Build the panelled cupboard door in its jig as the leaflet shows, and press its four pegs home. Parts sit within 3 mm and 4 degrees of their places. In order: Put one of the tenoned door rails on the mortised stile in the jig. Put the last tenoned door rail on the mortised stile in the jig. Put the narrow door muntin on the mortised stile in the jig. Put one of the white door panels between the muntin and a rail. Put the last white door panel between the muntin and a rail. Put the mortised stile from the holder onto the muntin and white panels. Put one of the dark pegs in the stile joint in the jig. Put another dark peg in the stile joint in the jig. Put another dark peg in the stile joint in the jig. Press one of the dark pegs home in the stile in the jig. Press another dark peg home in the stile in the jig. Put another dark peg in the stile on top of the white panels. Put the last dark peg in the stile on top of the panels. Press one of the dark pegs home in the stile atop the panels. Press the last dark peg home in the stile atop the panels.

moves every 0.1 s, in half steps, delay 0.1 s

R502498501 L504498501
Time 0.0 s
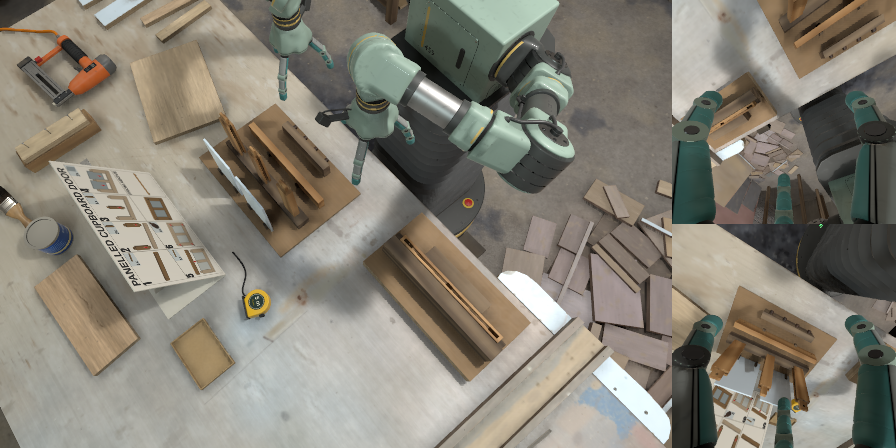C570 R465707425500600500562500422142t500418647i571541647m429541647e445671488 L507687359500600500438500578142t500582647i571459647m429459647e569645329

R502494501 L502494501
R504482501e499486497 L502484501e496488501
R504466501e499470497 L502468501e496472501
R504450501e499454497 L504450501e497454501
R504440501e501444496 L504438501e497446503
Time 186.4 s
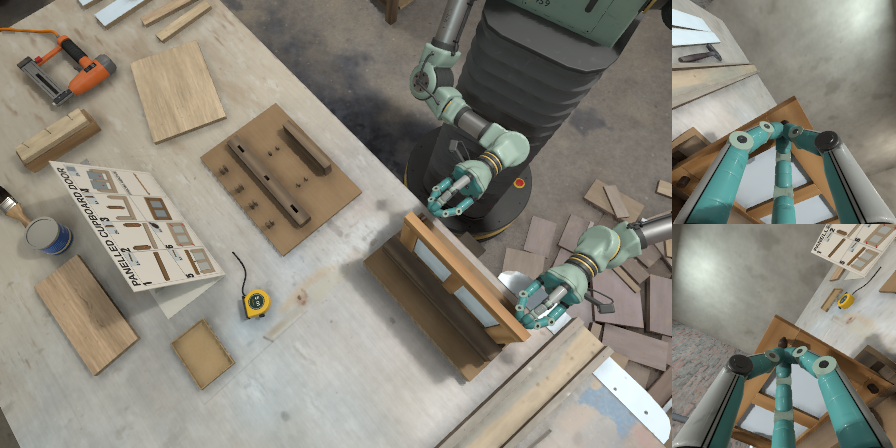C570 R544720337422499437499600499000t500494646i505503647m495503647e551731431 L585720275423501437499400500000t500506647i506496647m494495647e689688335

R480498489
R480498489 L492498499
R482496490 L501500504
R483496488 L511502512
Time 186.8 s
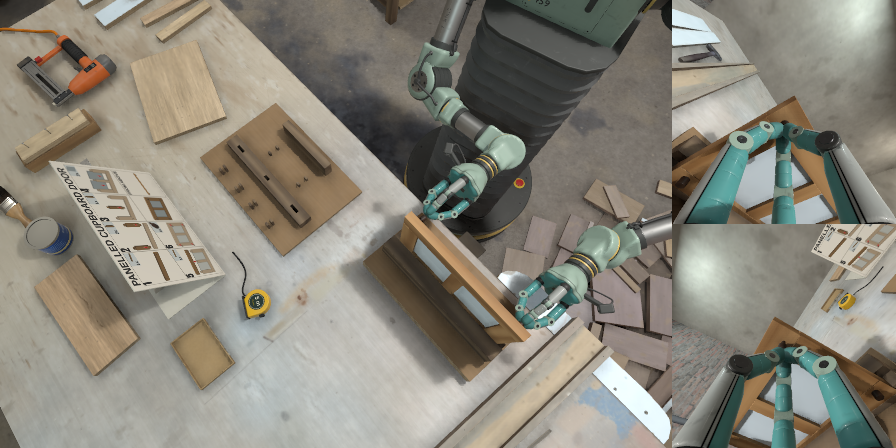C570 R541720335422499437499600499000t500494646i505503647m495503647e549729431 L585720275423500437499400500000t500506646i506496647m494496647e689688335

R483496488 L522502522
R482496490 L530500531i491505495m509506495
R482494492 L531496533t500492496i490506494m510506494e529490507
R480494491 L527496528t500491496i489506494m511507494
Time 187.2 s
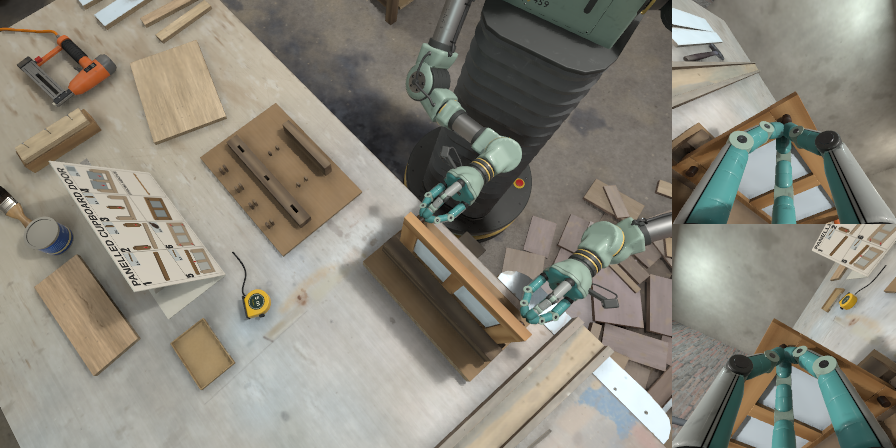C570 R539720333422499437499600500000t500494646i505503647m495503646e548728430 L589721279423501437499400500000t500506647i506496647m494496647e693688336

R480496489 L513498517t500491495i488507493m512508493
Lt500490495i487508492m513508492
Lt500489494i486508491m514509491
Lt500488494i485509491m515509490
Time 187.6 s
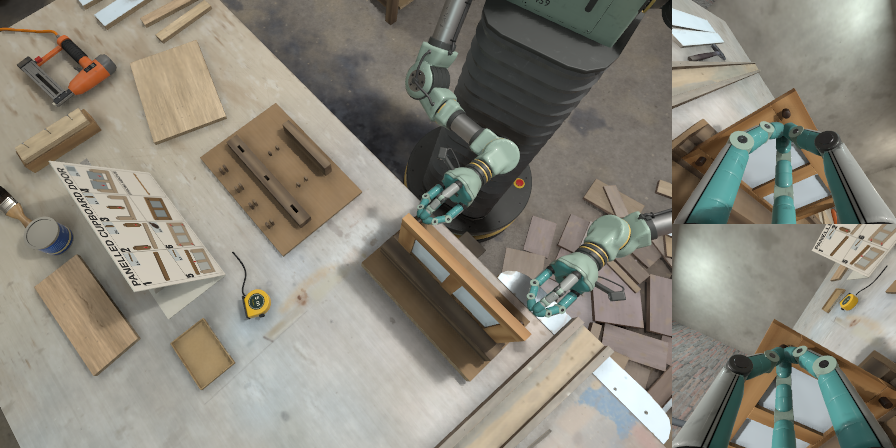C570 R538720332422499437499600500000t500494646i505503647m495503646e547727429 L592721281423501437499400500000t500506647i506496647m494496647e696687337

R492496498 Lt500487493i484509489m516510489
Lt500487492i483510488m517511488
Lt500486492i482510488m518511487
Lt500485491i481511487m519512486
Lt500484491i480512486m520512485
L498498499t500484490i480512485m521513484
Lt500483490i479513484m522513484
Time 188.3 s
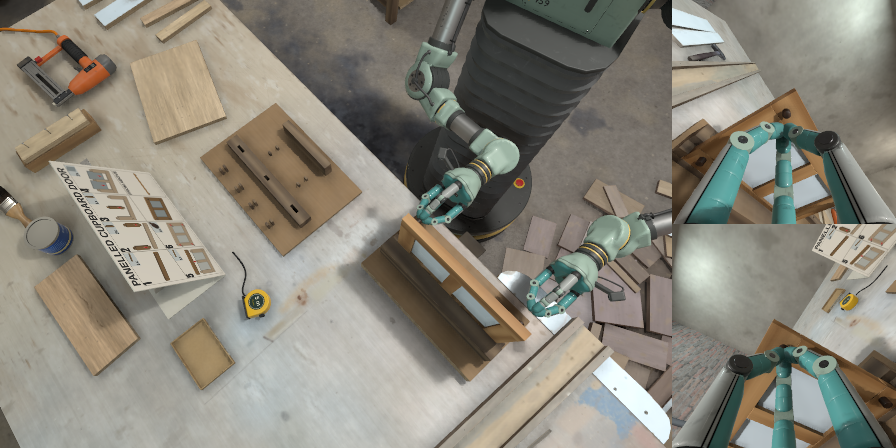C570 R538720332422499437499600500000t500494646i505503647m495503646e547727429 L592721281423501437499400500000t500506647i506496647m495496647e696687337

Lt500482489i478513483m523514483
Li477514482m523514482
Lt500481488i476514481m524515481
Lt500480487i475515480m525515479
R490496497 Lt500479487i474515479m526516479
R489496496 Lt500479486i473516478m527516477
R487496496 Lt500478485i473516477m528517476
R485496493 Lt500477485i472516476m528517475
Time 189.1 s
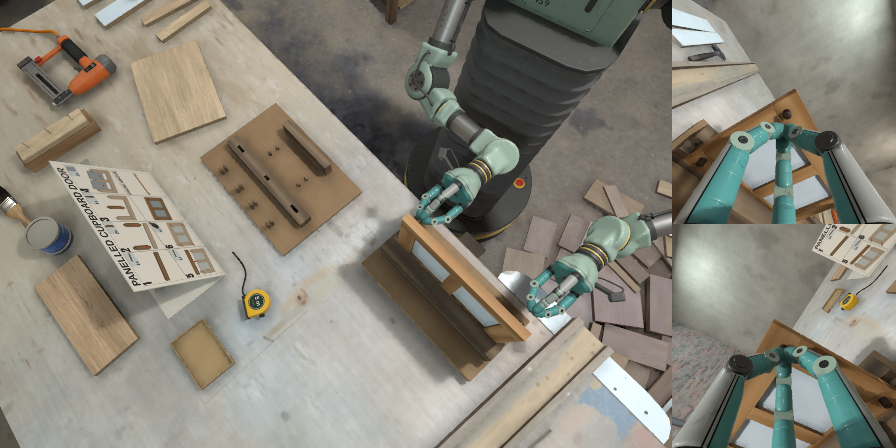C570 R538720332422499437499600500000t500494646i505503647m495503646e547727429 L592721281423501437499400500000t500505647i506497647m495496647e696687337

R485496493 Lt500476484i471517475m529518474
R487496494 Li470517474m530518473
Lt500475483i470518473m531519472
Lt500475482i469518471m531519471
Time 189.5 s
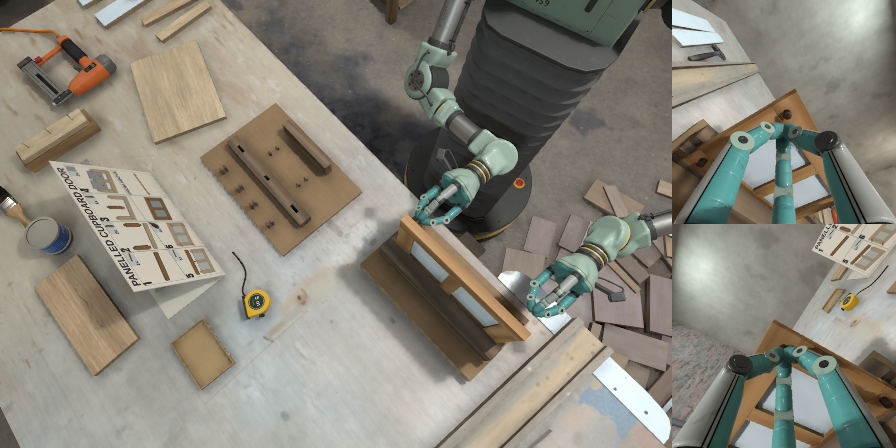C570 R537720331422499437499600500000t500494646i505503647m495503646e547727429 L592721281423501437499400500000t500505646i505497647m495496647e696687337

Lt500474482
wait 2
L489484509506500494500
L476468515511500487500
L460450521520502477500e484422472
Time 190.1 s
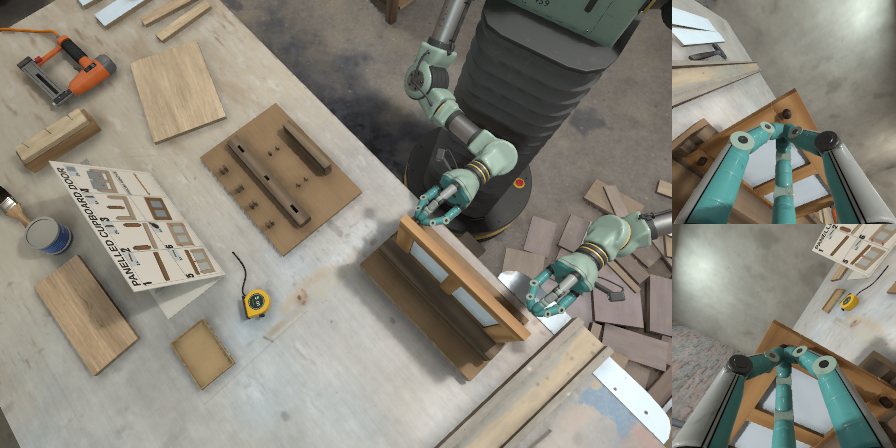C570 R537720331422499437499600500000t500494646i505503647m495503646e547727429 L591720281423503437497400498000t500505646i505497647m495496647e696686336

L450442524524502470500
L441438525528504465500
L434442529531504462500
L426448533532504460500
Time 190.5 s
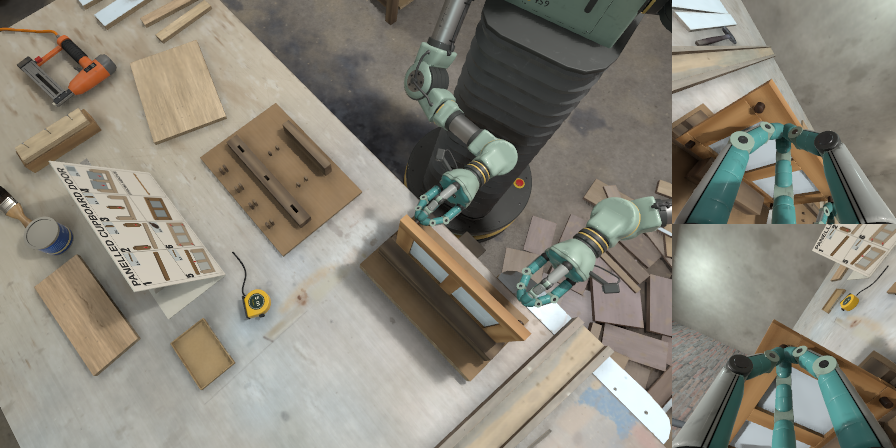C570 R537720331422499437499600500000t500494646i505503647m495503646e547727429 L582711285424526440480403484000t500505646i505497647m495496647e692671331

L418458541534502459500
L411470543533502456500
L406484545533502456500e350376509
L406492543532502458500e345396524
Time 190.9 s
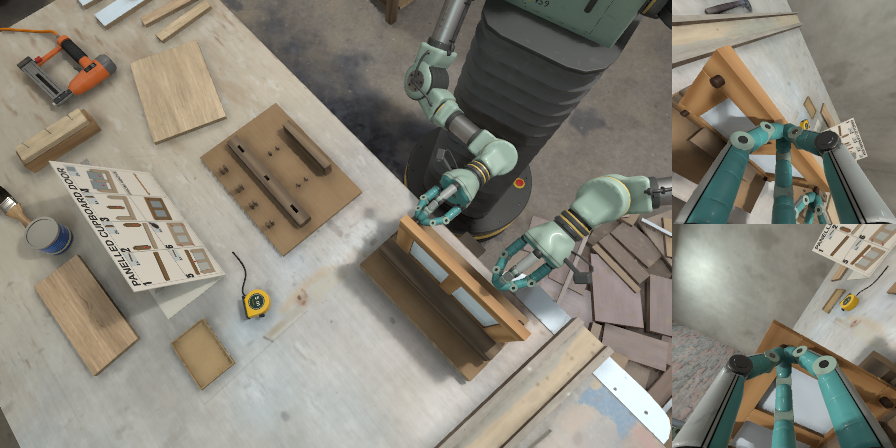C570 R537720331422499437499600500000t500494646i505503647m495503646e547727429 L570706291432552448459414469000t500505646i505497647m495496647e673645328

Re492490491 L411496541531500464500e355422531
L419492535527500469500e372450532
L436492530523500476500e405486522
L452496526517502480500e436512511
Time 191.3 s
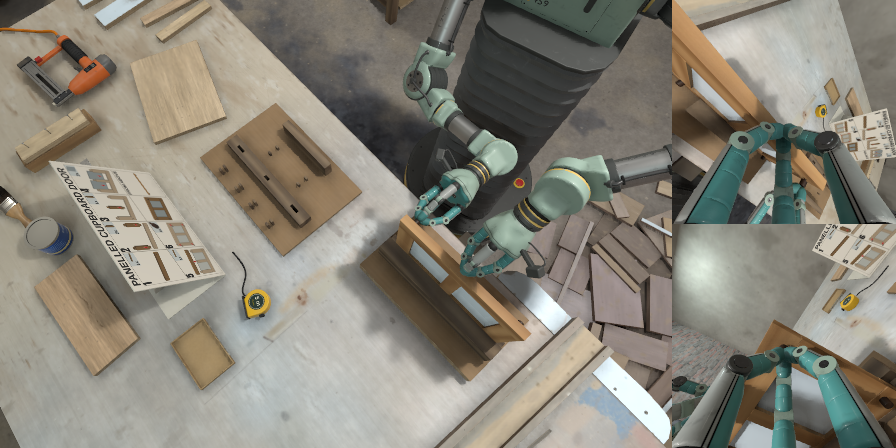C570 R537720331422499437499600500000t500494646i505503647m495503646e546727428 L553705299448576461439435455000t500505646i505497647m495496647e648630332

L473500519510502489500e465518504
hold
hold
L501498503
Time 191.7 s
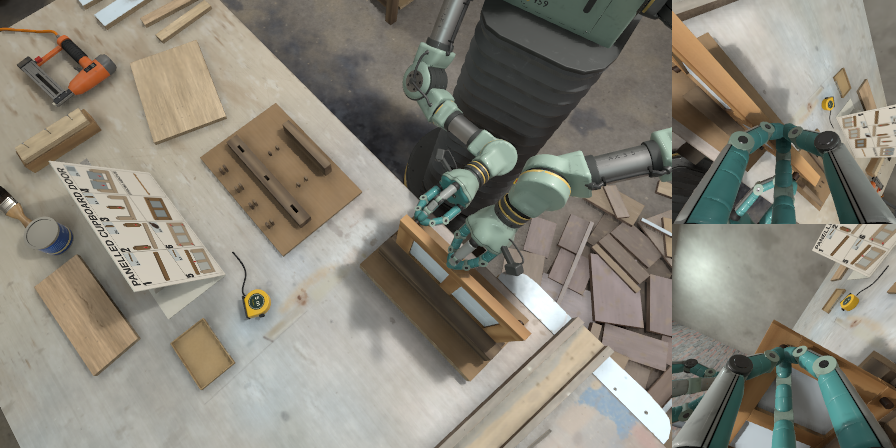C570 R537720331422499437499600500000t500494646i505503647m495503646e546727428 L548705302453582466434442452000t500505646i505497647m495496647e640631334

hold
L501500503
L501508503
L503516505e501524492
L503520505e504534489
L504520506e504534489
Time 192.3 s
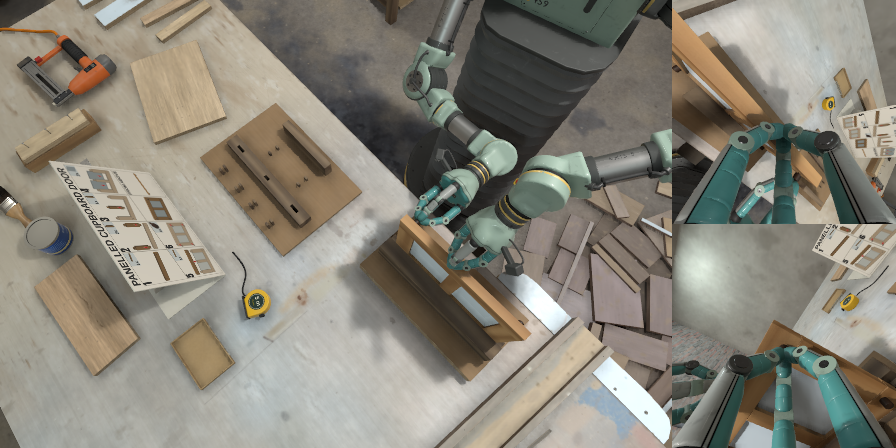C570 R536720331422499437499600500000t500494646i505503647m495503646e546726428 L548706302453582466434442452000t500505646i505497647m495496647e641632334

L504516506
L503512505
R492496498 L501514504
R490496497
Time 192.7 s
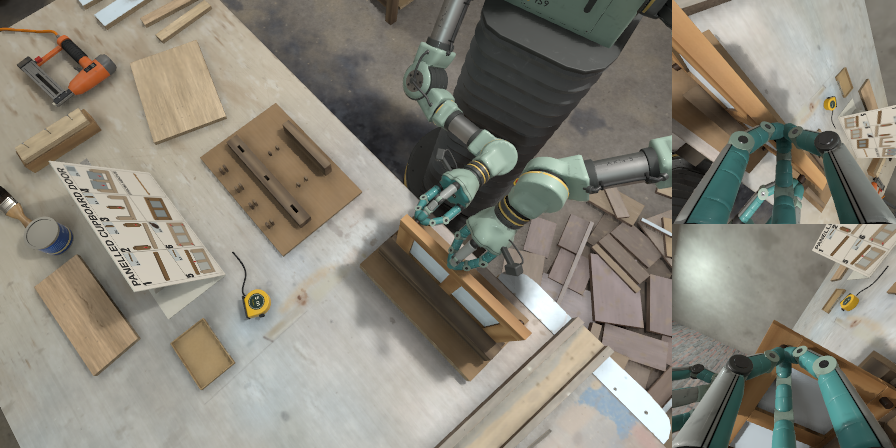C570 R537720331422499437499600500000t500494646i505503647m495503646e546726428 L549709302452581466435442452000t500505647i505497646m495497647e642635332

R489496496 L501514503
R487496496
R487496496
R487496496
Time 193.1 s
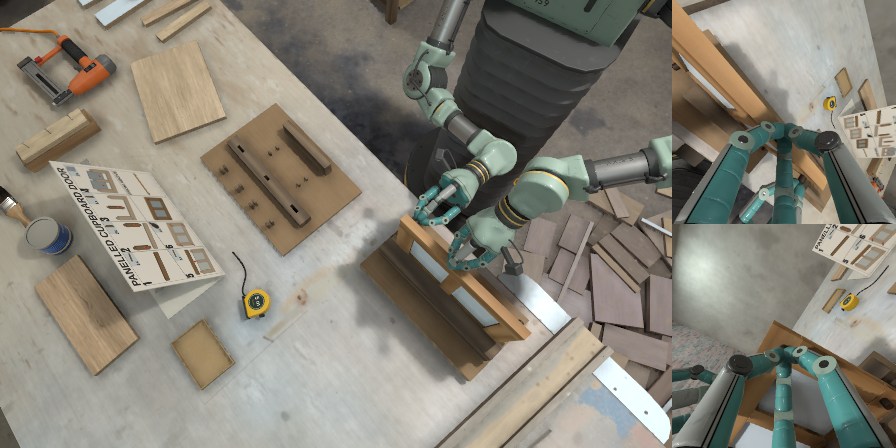C570 R536720331422499437500600500000t500494646i505503647m495503646e546726428 L549709303452581466435441452000t500506647i505498646m495498646e642636332

R487496496 Li469517472
hold
R487496494
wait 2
R490496499m531482472
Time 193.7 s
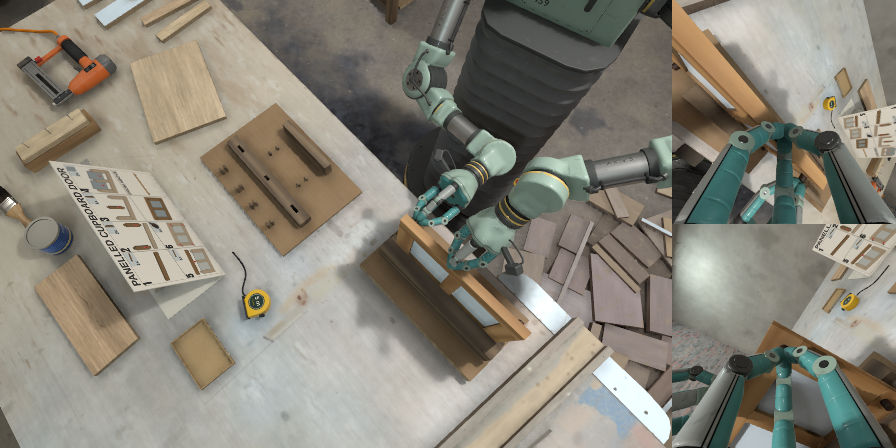C570 R536720331422499437500600500000t500494646i505503647m495503646e546726428 L549709303452581466435441452000t500506647i505498646m495498646e642636332

R495496503 L499510502
R498494506 L501504503
R503492509 L501496503
R507494511 L501488503
R512496514t500524484i470482474m529483475 L501476504t500474482
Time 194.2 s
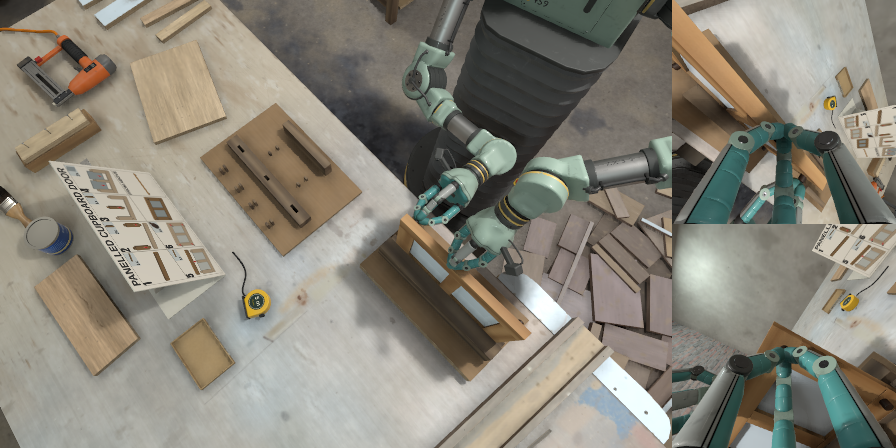C570 R536719332422499437500600500000t500494646i505503647m495503646e546727429 L549709302453581466435442452000t500506647i505497646m495497647e642635332

R522496522t500523484 L502462507t500481487i476514480m524514480
R531494529t500524484i470482473m530483474 L506454506t500494495i491505493m509506493
R535492536t500517489i478487481m522487482 L522458505t500510500i507496500m492496500
R535488543t500506496i491494493m509495493 L540464500t500504500i503498500m496498500
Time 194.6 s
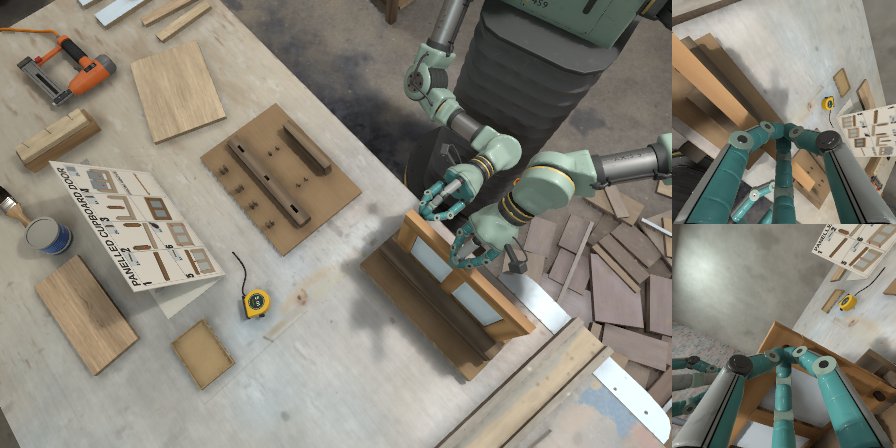C570 R540719335422499437499600500000t500494646i505503647m495503647e547729430 L550703302453581466435442451000t500507646i506497646m494497647e643632333

R532480550t500489500i509505499m491505499 L563472493t500511501i509494501m490494501
R530474556t500496500i504502500m497502500 L578476487t500504501i505497501m495497501
R523474552t500489501i510506501m491506501 L587478486t500511500i511494500m490494500e577488495
R516480543t500485501i515508501m486509501 L583478489t500503500i503498500m497498500e574488499
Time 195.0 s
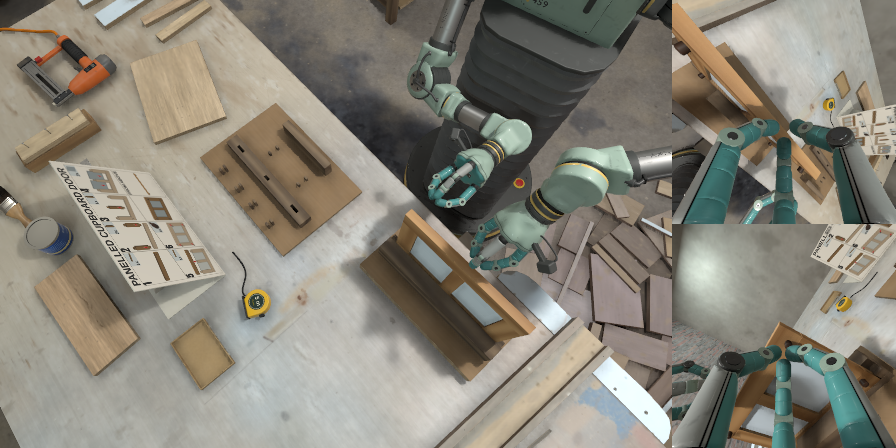C570 R546716343422499437500600500007t500488646i509506646m490505646e550732434 L561698301453581466435442451016t500516647i513492647m486492647e654629332

R508488528t500477500i520512500m480512500 L569480495t500510500i509495500m491495500e561492501
Rt500480500i518510500m482511500 L551486499t500515500i513492500m486492500
Ri512507500m488507500 L527492500t500517500i515491500m485491500
Rt500495500
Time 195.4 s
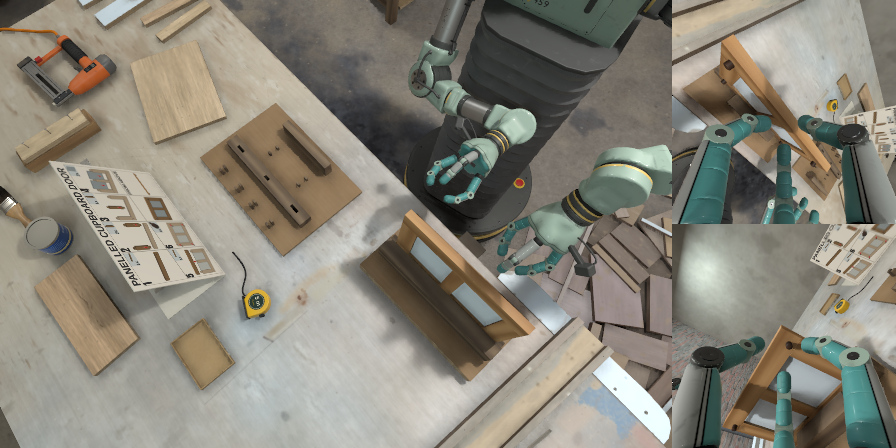C570 R548714348422499437499600500052t500465647i529517647m471517646e551734437 L573695299453581466435442452042t500530647i525486647m475486647e666627332

hold
hold
L501496504
hold
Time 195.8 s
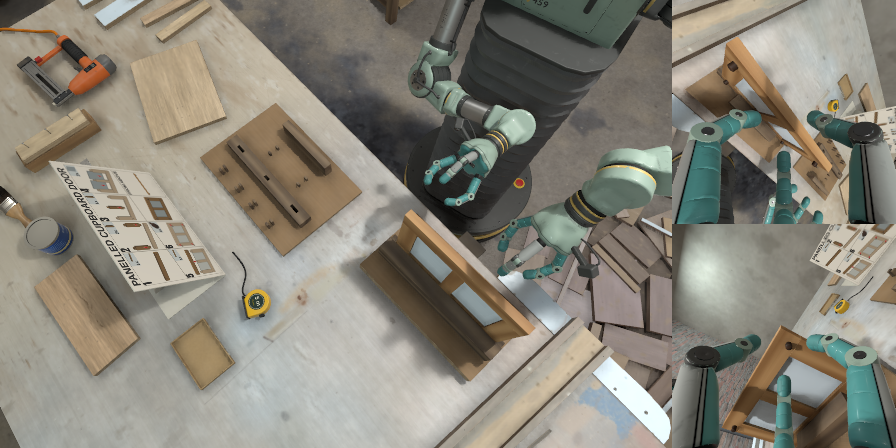C570 R547714348422499437499600500060t500462647i533519647m468519646e551734437 L573696299453582467434442451060t500538647i533481647m467481647e668627332

hold
R501496503 L501496504
L500496506
hold
L501496504
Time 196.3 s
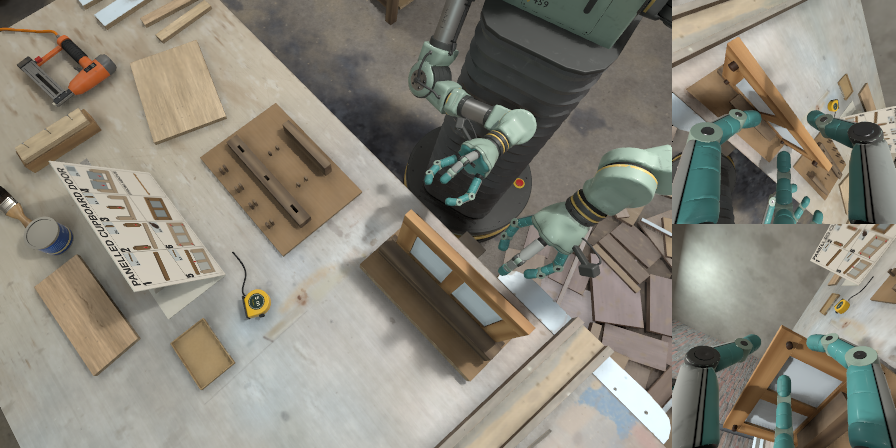C570 R548714347422499437499600500060t500462647i533519647m468519646e551734437 L574695299453582467434442451060t500538647i533481647m467481647e668627332

hold
hold
hold
hold
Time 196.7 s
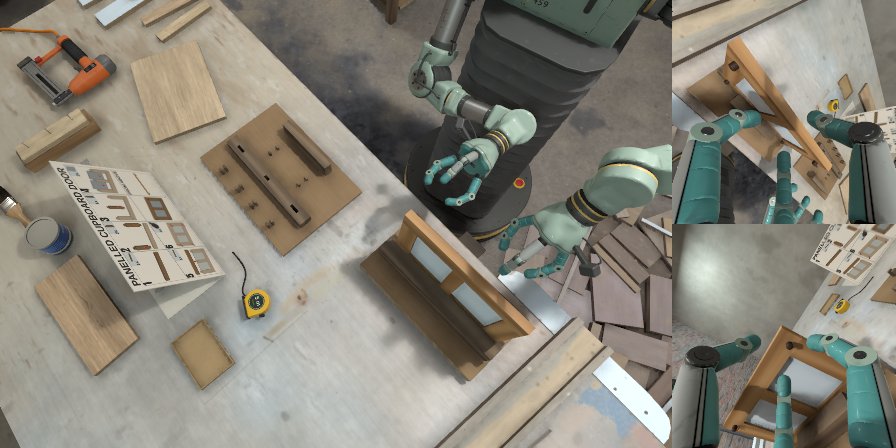C570 R548714347422499437499600500060t500462647i533519647m468519646e551734437 L574695299453582466434442451060t500538647i533481647m467481647e668627332

hold
hold
hold
hold
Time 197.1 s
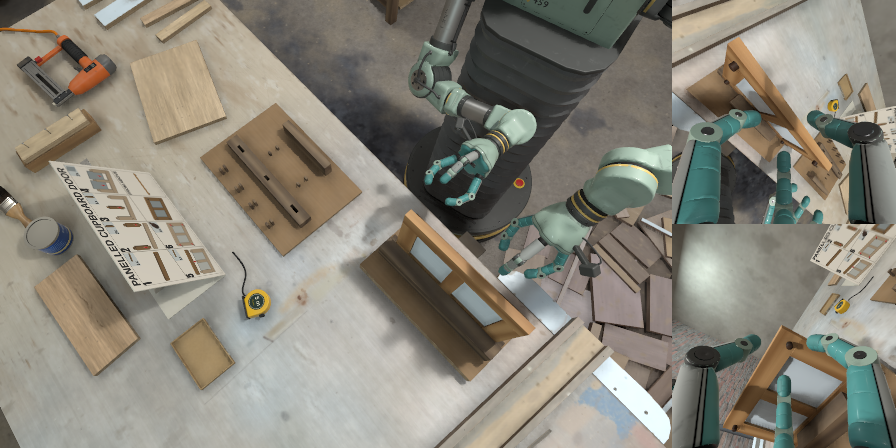C570 R548714347422499437499600500060t500462647i533519647m468519646e551734437 L574695299453582466434442451060t500538647i533481647m467481647e668627332

done
